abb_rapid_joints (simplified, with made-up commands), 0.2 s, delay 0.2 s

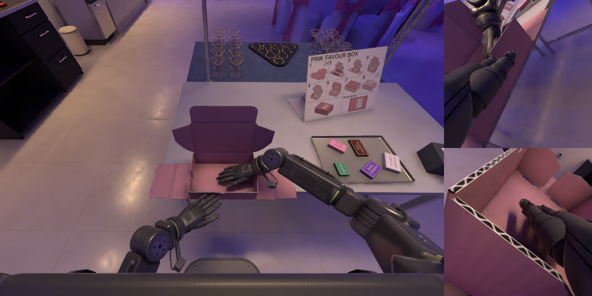R joints 32 34 -58 89 80 -57 -52, 427 -70 767, -8 7 -99, 10 99 6, 25, tips 47 87 63, 22 120 81, 4 129 86, -15 121 82, -33 103 72. L joints -36 9 -14 133 26 -53 -37, 280 65 803, 16 -16 -97, -69 69 -23, 25, tips 47 -87 62, 23 -120 81, 3 -129 86, -14 -121 84, -33 -104 70. Torso joints 752. Base. Head 0 53. Camera 122 0 1414, 60 0 -80, 0 -100 0
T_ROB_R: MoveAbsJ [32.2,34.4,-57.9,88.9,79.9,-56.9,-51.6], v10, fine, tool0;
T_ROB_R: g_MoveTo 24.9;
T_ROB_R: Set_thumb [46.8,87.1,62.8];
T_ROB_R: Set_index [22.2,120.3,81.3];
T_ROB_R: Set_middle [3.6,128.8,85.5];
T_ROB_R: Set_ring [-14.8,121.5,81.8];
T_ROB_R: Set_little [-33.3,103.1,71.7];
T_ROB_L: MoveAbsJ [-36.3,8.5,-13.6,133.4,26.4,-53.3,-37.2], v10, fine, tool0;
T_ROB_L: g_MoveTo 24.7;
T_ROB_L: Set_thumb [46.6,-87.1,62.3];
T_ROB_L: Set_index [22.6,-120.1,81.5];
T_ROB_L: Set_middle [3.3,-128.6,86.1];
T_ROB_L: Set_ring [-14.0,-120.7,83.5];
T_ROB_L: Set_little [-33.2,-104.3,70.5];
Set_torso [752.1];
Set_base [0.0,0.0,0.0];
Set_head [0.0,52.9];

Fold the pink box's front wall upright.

T_ROB_R: MoveAbsJ [32.9,33.6,-59.2,87.4,78.2,-58.1,-50.1], v30, fine, tool0;
T_ROB_R: g_MoveTo 9.6;
T_ROB_R: Set_thumb [47.5,86.9,63.0];
T_ROB_R: Set_index [22.2,121.2,80.9];
T_ROB_R: Set_middle [1.6,104.8,104.5];
T_ROB_R: Set_ring [-14.8,120.3,83.2];
T_ROB_L: MoveAbsJ [-35.1,8.8,-14.0,133.6,25.7,-54.7,-35.7], v30, fine, tool0;
T_ROB_L: g_MoveTo 24.6;
T_ROB_L: Set_thumb [46.6,-87.1,62.2];
T_ROB_L: Set_ring [-18.1,-125.2,75.9];
T_ROB_L: Set_little [-34.8,-104.9,69.2];
Set_base [0.1,0.0,0.0];
